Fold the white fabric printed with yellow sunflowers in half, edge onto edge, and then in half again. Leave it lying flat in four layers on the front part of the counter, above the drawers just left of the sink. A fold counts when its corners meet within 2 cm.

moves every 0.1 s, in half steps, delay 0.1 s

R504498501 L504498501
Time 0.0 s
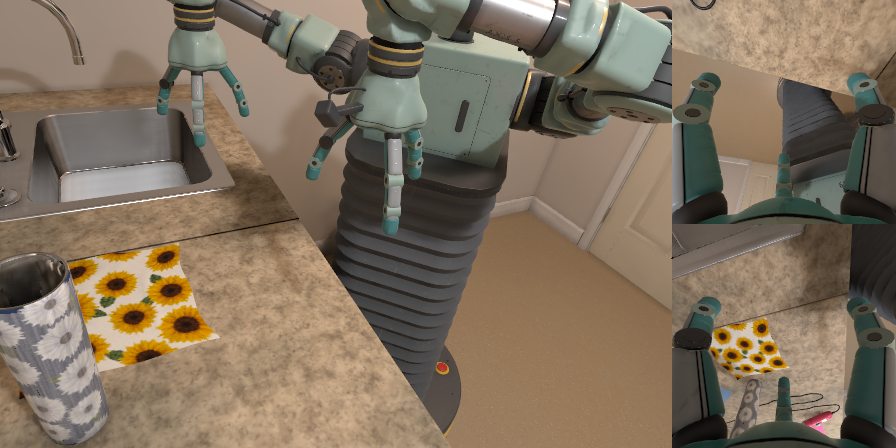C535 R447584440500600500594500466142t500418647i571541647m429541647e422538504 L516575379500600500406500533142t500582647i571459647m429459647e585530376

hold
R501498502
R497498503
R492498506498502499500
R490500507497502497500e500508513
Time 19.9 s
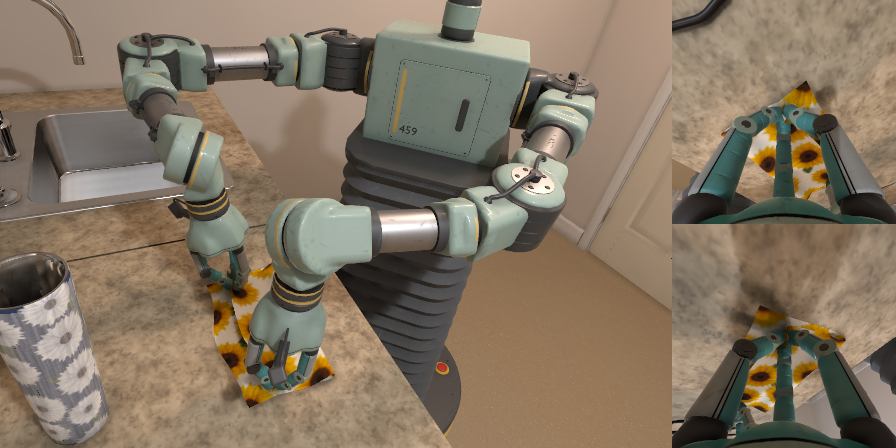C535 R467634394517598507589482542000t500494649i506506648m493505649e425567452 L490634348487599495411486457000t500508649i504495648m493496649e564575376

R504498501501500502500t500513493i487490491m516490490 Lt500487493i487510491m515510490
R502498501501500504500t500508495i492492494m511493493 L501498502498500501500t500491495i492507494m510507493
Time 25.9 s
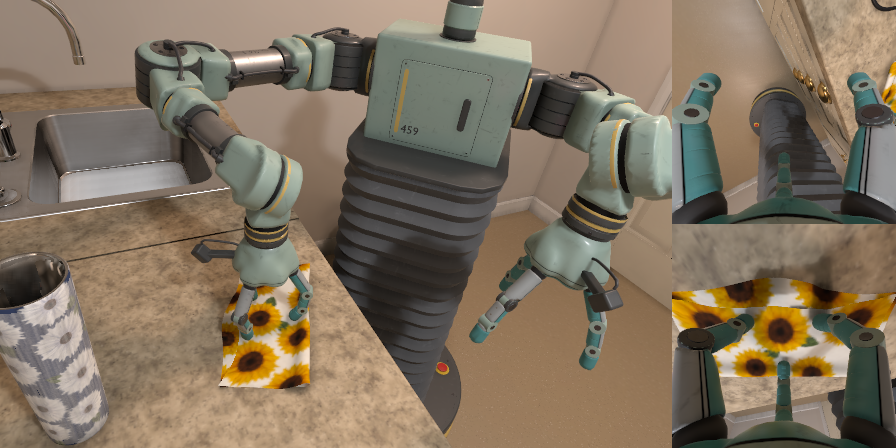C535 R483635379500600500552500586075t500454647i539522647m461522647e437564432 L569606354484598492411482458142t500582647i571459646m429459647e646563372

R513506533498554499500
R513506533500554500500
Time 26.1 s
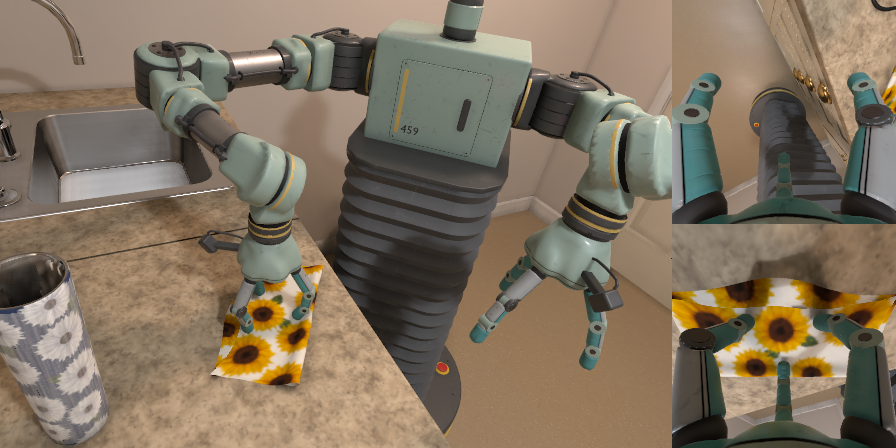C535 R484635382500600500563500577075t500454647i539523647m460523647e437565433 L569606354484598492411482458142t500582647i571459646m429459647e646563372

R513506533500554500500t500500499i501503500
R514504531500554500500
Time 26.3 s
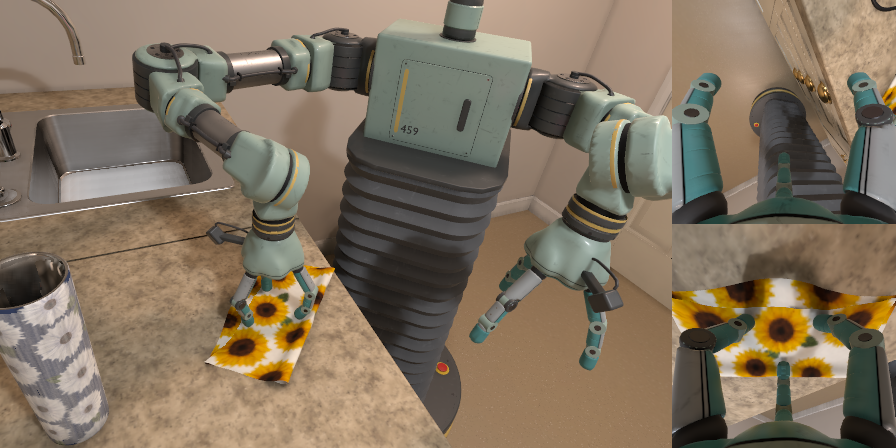C535 R484635383500600500571500570075t500454647i539523647m459523647e436565434 L569606354484598492411482458142t500582647i571459646m429459647e646563372

R512504531500554500500
R512504531500554500500i502502500
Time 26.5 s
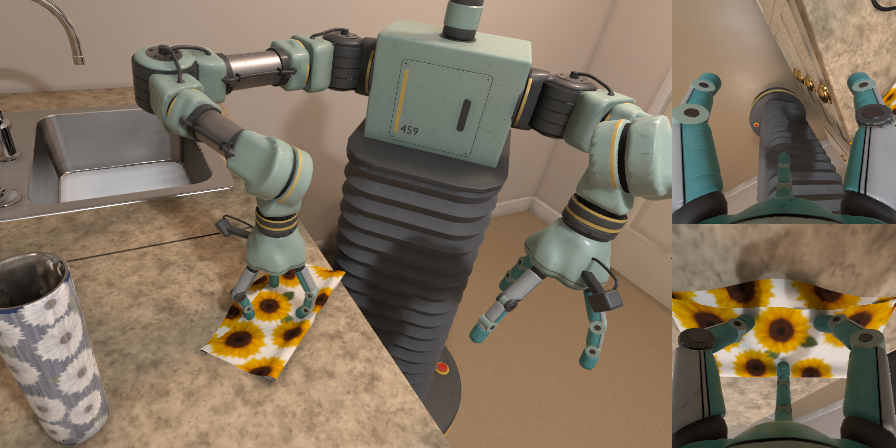C535 R485635385500600500581500559076t500455647i539524647m459523647e436566434 L569606354484598492411482458142t500582647i571459646m429459647e646563372

R512504531500554500500m500502500
R513504533500552500500
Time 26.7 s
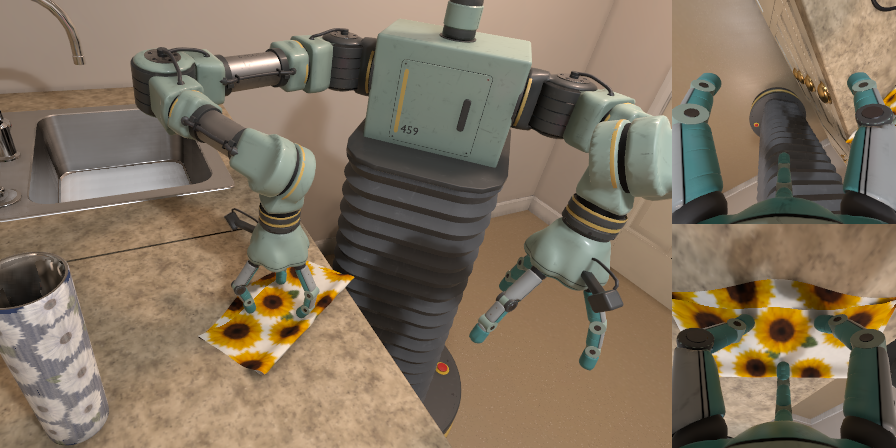C535 R486635387500600500588500547076t500454646i539524647m458523647e435568435 L569606354484598492411482458142t500582647i571459646m429459647e646563372

R513504533500552500500i502501501
R513504533500552500500m501501500
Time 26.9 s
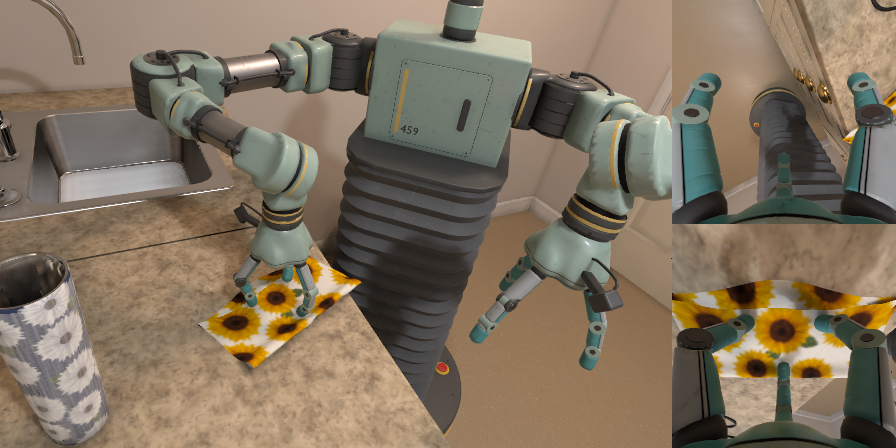C535 R488635390500600499595500530077t500454646i539524646m458524647e434570436 L569606354484598492411482458142t500582647i571459646m429459647e646563372

R514504531501554502500m502500500
R512504531501552502500
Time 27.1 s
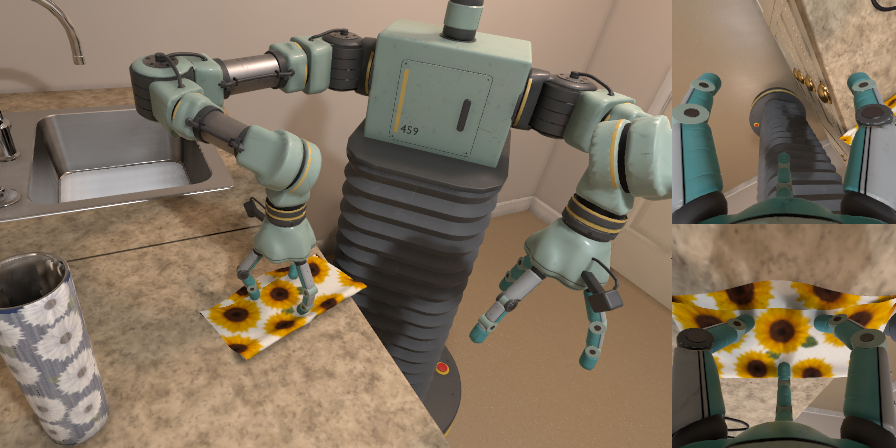C535 R488635392500600499598500520077t500454646i539523646m458524647e434570437 L569606354484598492411482458142t500582647i571459646m429459647e646563372

R511506528501546502500i503502501m502499500
R508504523500538500500
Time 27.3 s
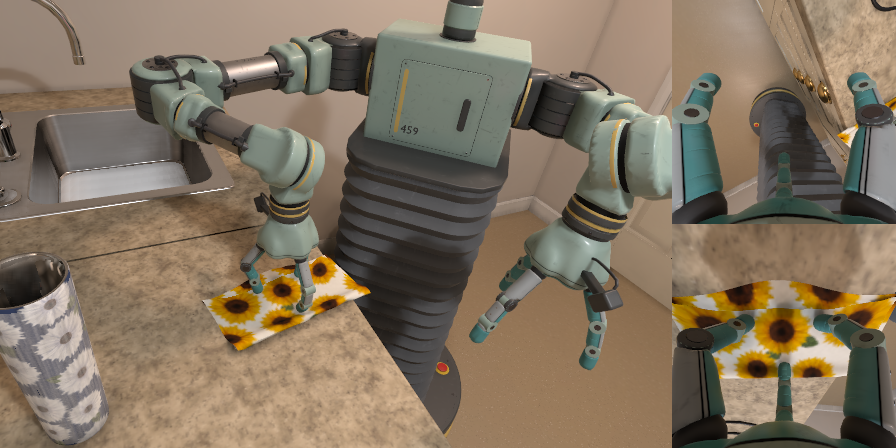C535 R489635394500600500600500506076t500454646i539523647m459525647e434571437 L569606354484598492411482458142t500582647i571459646m429459647e646563372

R506504516500526500500
Rm502498500
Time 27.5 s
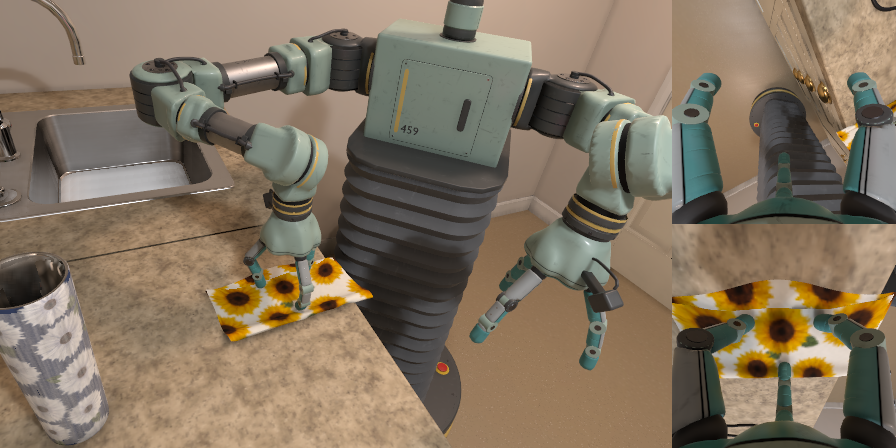C535 R490635395500600500600500494076t500454646i540523647m459524647e434573437 L569606354484598492411482458142t500582647i571459646m429459647e646563372

hold
hold
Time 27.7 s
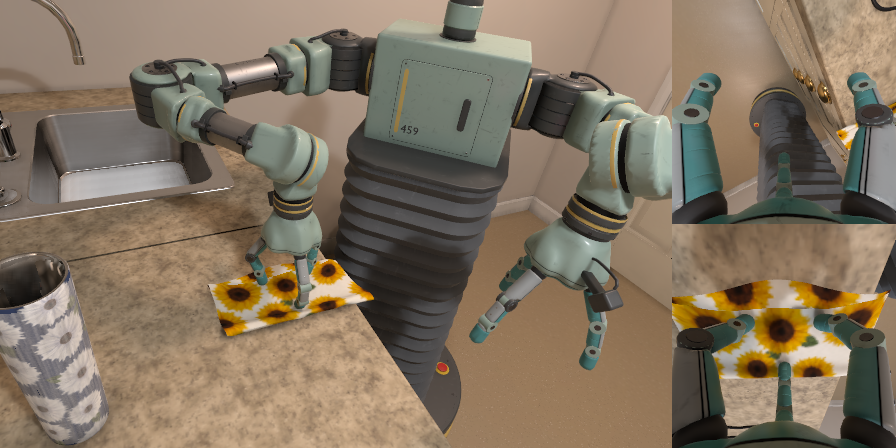C535 R490635396500600500599500489076t500454646i540523647m460524647e433573438 L569606354484598492411482458142t500582647i571459646m429459647e646563372

hold
R501478504497494510500
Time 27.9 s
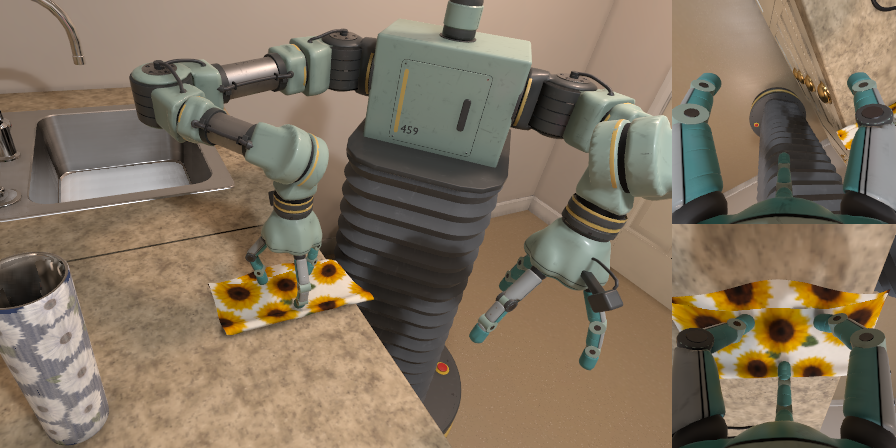C535 R490635396500600500599500488075t500454646i540523647m460524646e433573438 L569606354484598492411482458142t500582647i571459646m429459647e646563372

R508454507497488518500t500503500i499500500m503497500
R537436517494480527500i495497499m504497500
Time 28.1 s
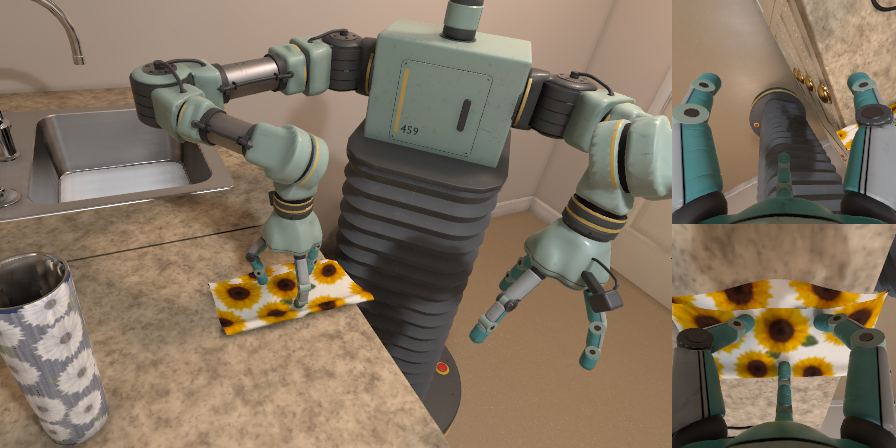C535 R490635396500600500599500488076t500454646i540523647m461523646e434573437 L569606354484598492411482458142t500582647i571459646m429459647e646563372

R572436531494476534500t500507499i489493498m508495499
R605456547495472540500t500501500i499499500m501500500
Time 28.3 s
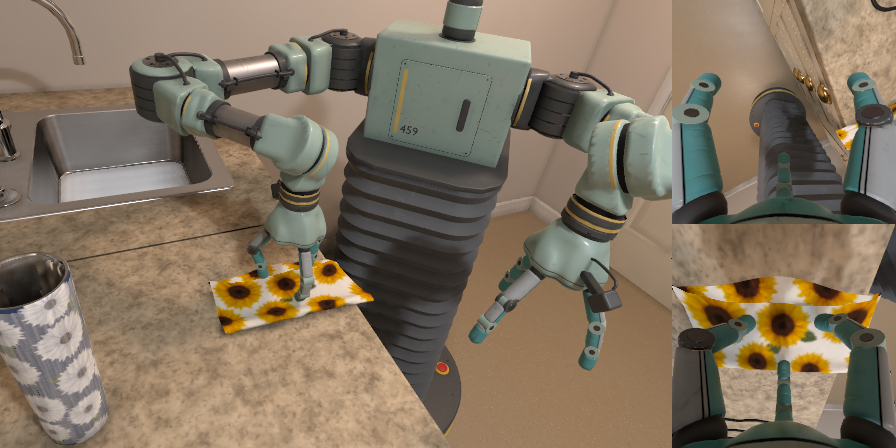C535 R491631397494600498600506493072t500456646i539523647m462521646e436568434 L569606354484598492411483458142t500582647i571459646m429459647e646563372

R624476553494470542500i501501500m498501500
R631492557494470542500i504502501
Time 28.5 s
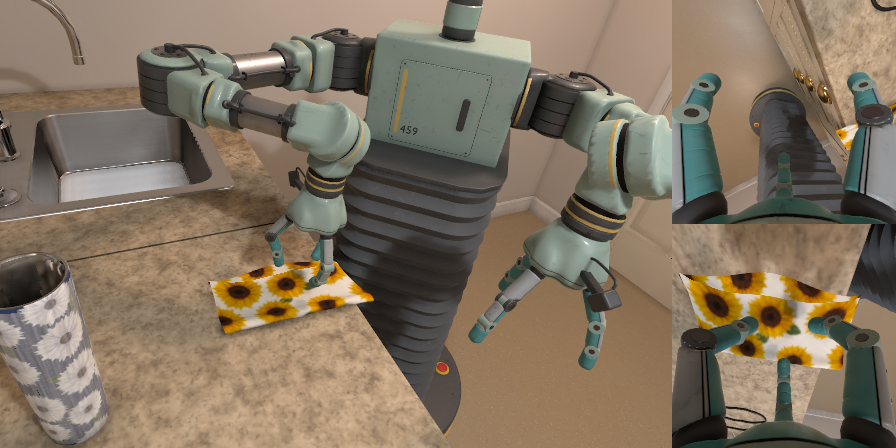C535 R501626401481598495598519502064t500459646i535520646m466520646e449561422 L569606354484598492411483457142t500582647i571459646m429459647e646563372

R629504556493470540500
R616530552493470540500
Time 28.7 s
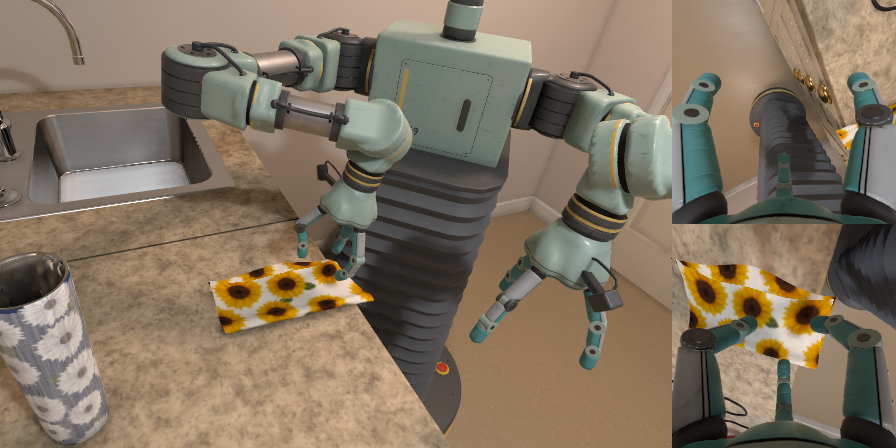C535 R511625405470595492595530510069t500458646i537521647m463521646e464558412 L569606354484598492411482458142t500582647i571459646m429459647e646563372

R595558546493470540500
R549586527495470540500
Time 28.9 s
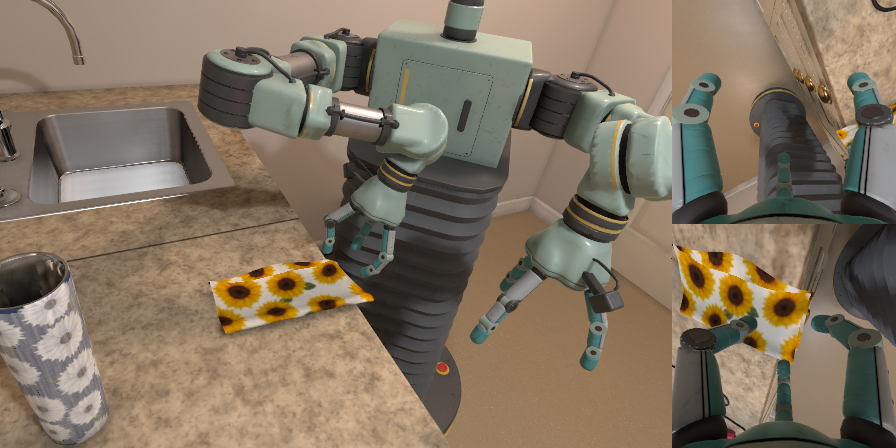C535 R518626408463592488591538515069t500458646i537521647m463521646e472557408 L569606354484598492411482458142t500582647i571459646m429459647e646563372

R501594504495470538500
R457570483494472534500
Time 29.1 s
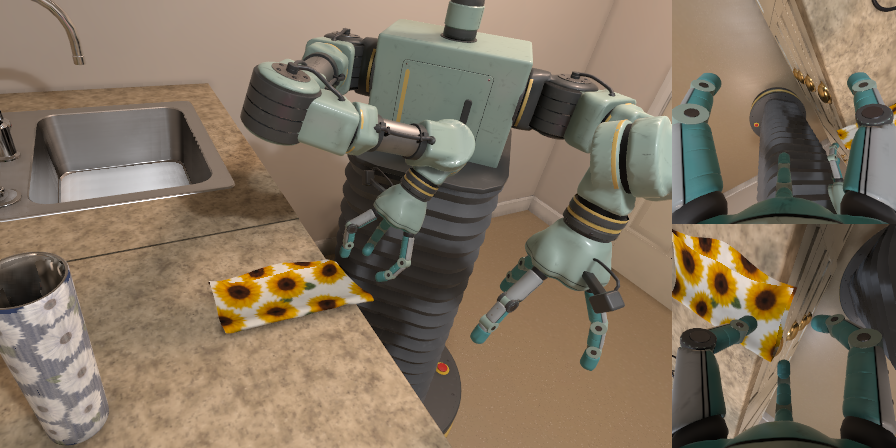C535 R524632410454587483585549521069t500458646i537522647m463521646e487560403 L569606354484598492411482458142t500582647i571459646m429459647e645563372

R434538475495476530500
R436510475496482522500
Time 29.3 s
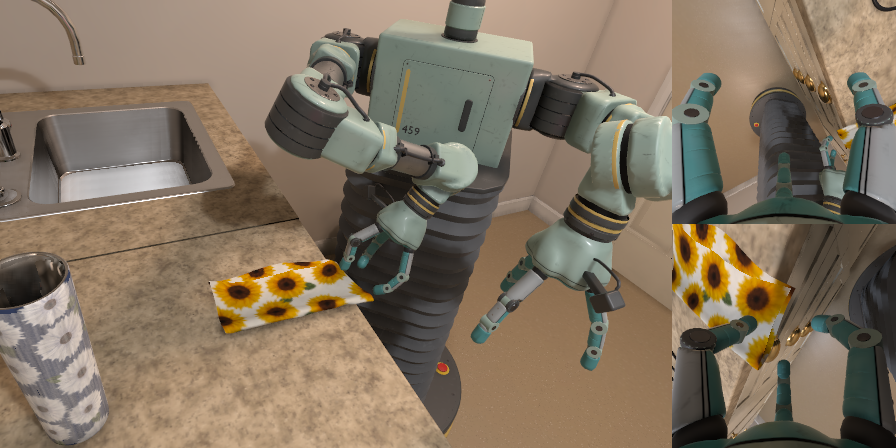C535 R521641409446581477576559528069t500458646i537522647m463521646e494562401 L569606354484598492411482457142t500582647i571459646m429459647e645563371

R451500482497488516500
R472496490
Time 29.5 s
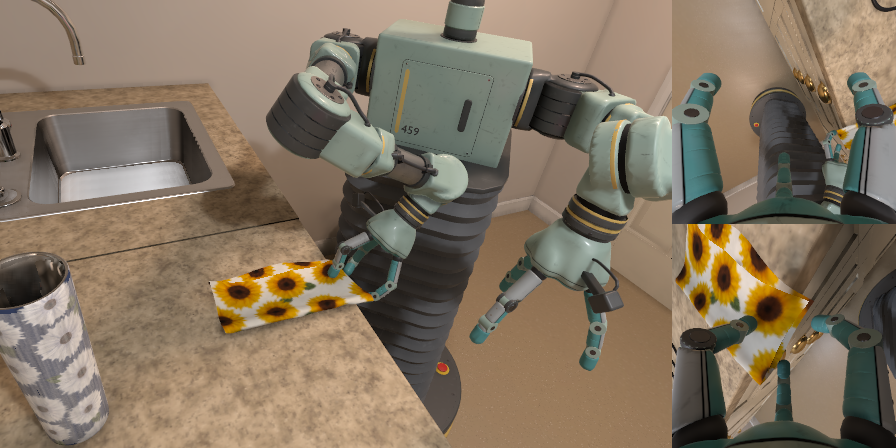C535 R515641406442577473570564531069t500458646i537521647m463521646e493560402 L569606354484598492411482457142t500582647i571459646m429459647e645563372

hold
hold
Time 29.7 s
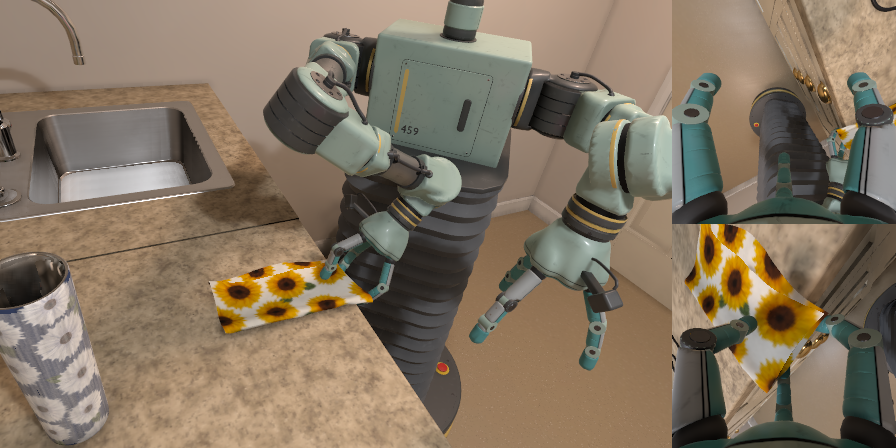C535 R513641406441575472568566532069t500458646i537521647m463521646e493560402 L569606354484598492411482457142t500582647i571459646m429459647e645563372

hold
R499498502
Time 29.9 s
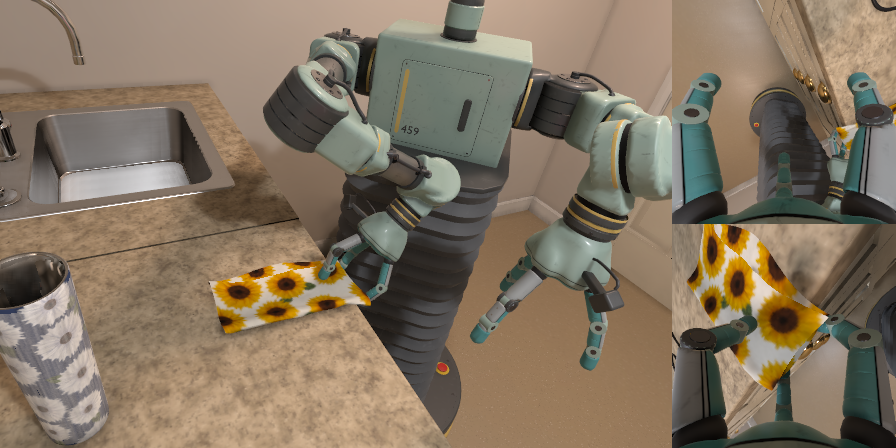C535 R513641405440575472568566532069t500458646i537521647m463521646e493559402 L569606354484598492411482458142t500582647i571459646m429459647e646563372

hold
R501494502t500505500i495497499m504498500
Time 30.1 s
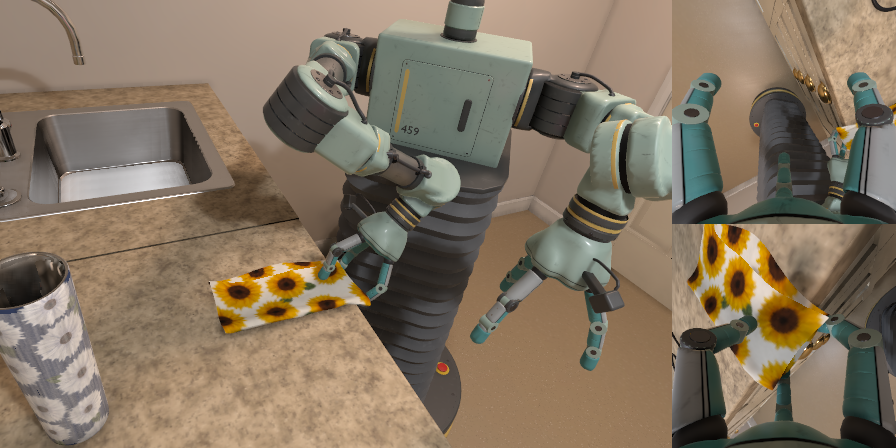C535 R513641405440575472568566532069t500458646i537521647m463521646e493559402 L569606354484598492411482457142t500582647i571459646m429459647e645563372

R503488503
R503480503498500499500t500512500i489494500m510494500
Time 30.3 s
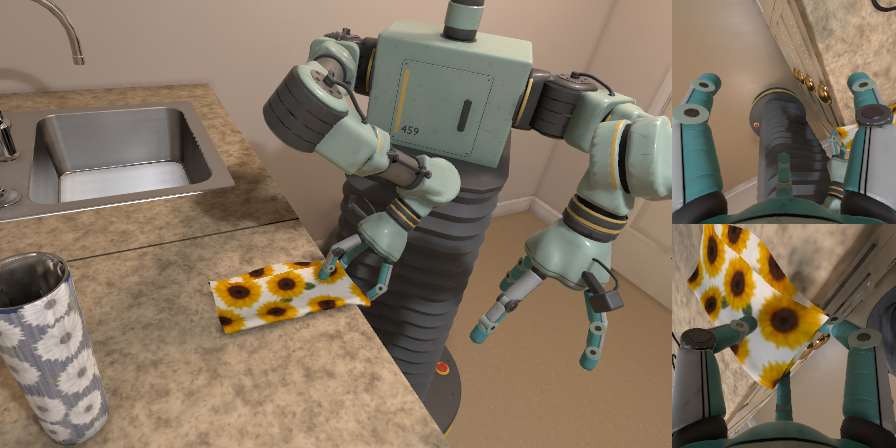C535 R513641405440575472568566532065t500460646i535520646m464520646e493559402 L569606354484598492411482457142t500582647i571459646m429459647e645563372

R505476504t500511500i490494500m510494500
R505474506t500512500i490494500m510494500
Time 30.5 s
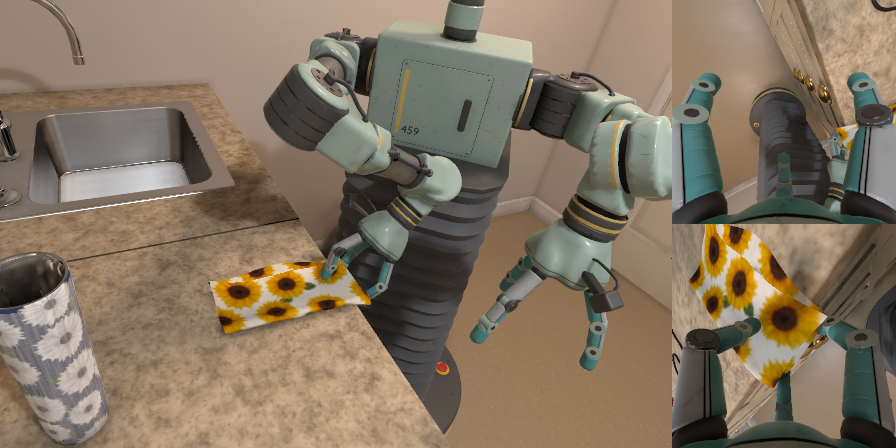C535 R513640405440575472568566532058t500464646i532518646m467519646e493559402 L569606354484598492411482458142t500582647i571459646m429459647e645563372

R507476506t500511500i490494500m510494500
R505478506t500512500i490494500m510494500
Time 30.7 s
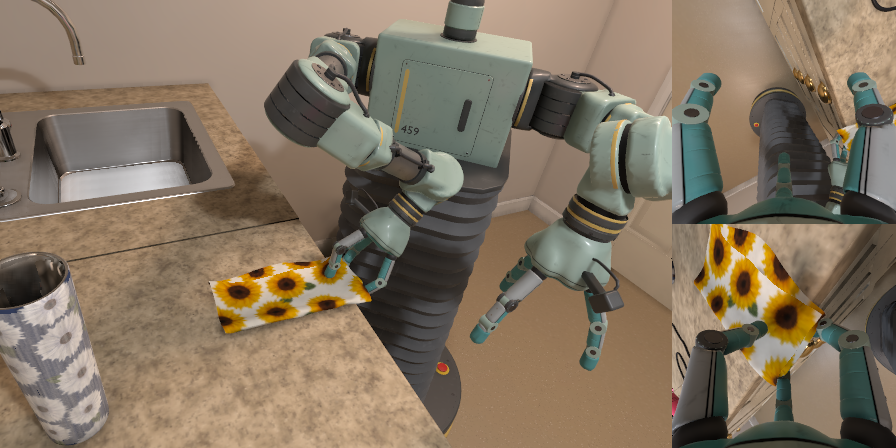C535 R514638405440575471568566532043t500472646i526515646m474515646e493557402 L569606354484598492411482458142t500582647i571459646m429459647e645563372

R505480506t500511500i490494500m510494500
R503484505t500505500i496498500m505498500
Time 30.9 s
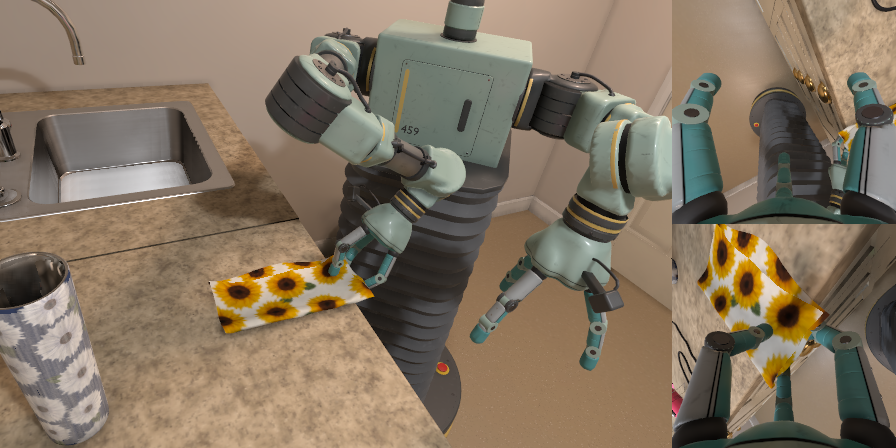C535 R515636406441575471568566532029t500479647i520511647m479512647e494556402 L569606354484598492411482458142t500582647i571459646m429459647e645563372

R503490505t500505500i495498500m505498500
R503494505t500505500i496498500m505498500
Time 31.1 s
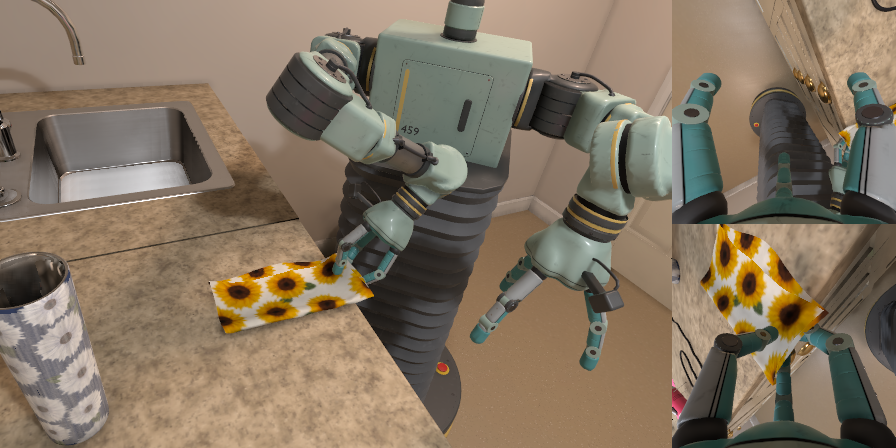C535 R515635406441575471568566532018t500484647i515509647m484509647e494555402 L569606354484598492411482458142t500582647i571459646m429459647e645563372

Ri496497500
Rt500503500i495497500m505497500
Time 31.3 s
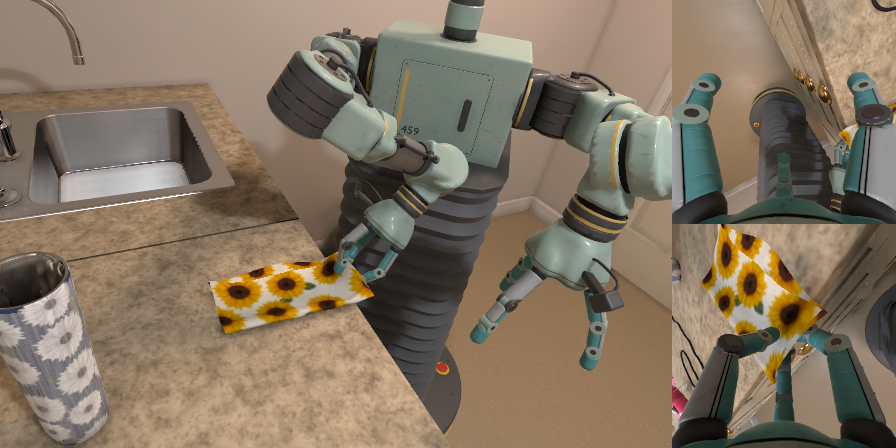C535 R515635406440575471568566532014t500487647i514508647m486508647e494555402 L569606354484598492411482457142t500582647i571459646m429459647e645563372

Rt500502499i497498498m503498498
Rt500505497i493496496m507496496
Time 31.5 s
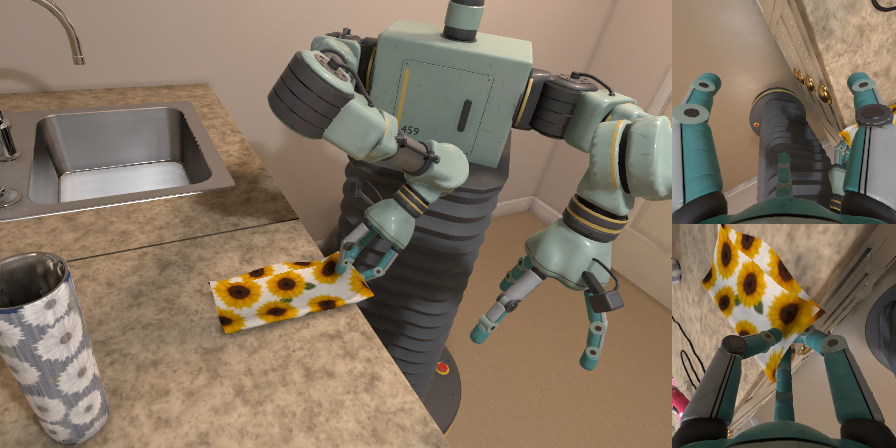C535 R515635406440575472568566532007t500489647i511506647m489507647e494555402 L569606354484598492411482458142t500582647i571459646m429459647e645563372

Rt500509496i490494494m510494494
Ri491495495
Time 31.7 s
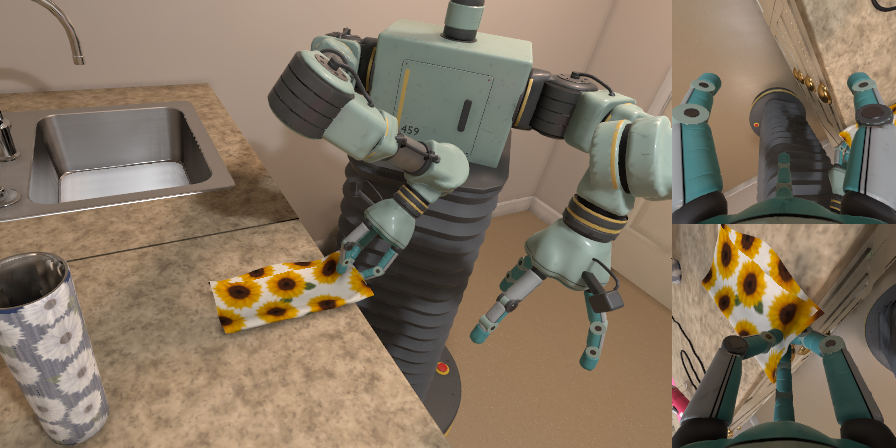C535 R515635406440575471568566532003t500491646i509505645m491505645e494555402 L569606354484598492411482458142t500582647i571459646m429459647e645563372

hold
hold
